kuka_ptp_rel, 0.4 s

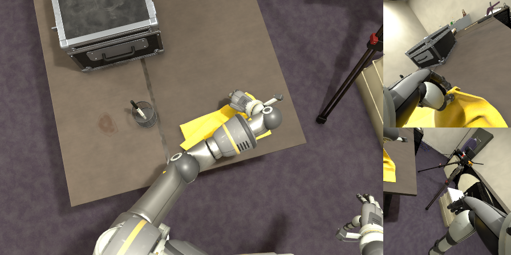R joints 121 84 -81 131 -121 66 -126, 632 -305 254, 0 0 -100, 100 0 0, 81, tips 13 -10 103, 18 89 104, 3 89 105, -11 90 102, -24 88 86. L joints 87 1 -38 62 -21 -108 108, 820 145 96, 20 15 -97, -9 -98 -17, 0, tips 16 -36 102, 21 -50 105, 3 -46 103, -8 -36 47, -18 -35 43. Torso joints 83. Camera 451 115 1181, 17 11 -98, 50 -87 -1

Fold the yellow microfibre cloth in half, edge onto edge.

R: PTP_REL {A1 0.11, A2 0.08, A3 0.09, A4 0.08, A5 0.10, A6 0.05, A7 -0.04}
L: PTP_REL {A1 -0.40, A2 -0.18, A3 -8.24, A4 4.84, A5 -0.49, A6 -0.88, A7 -6.44}
L: SET_thumb({thumb_x -0.1, thumb_y -1.0, thumb_z 0.1})
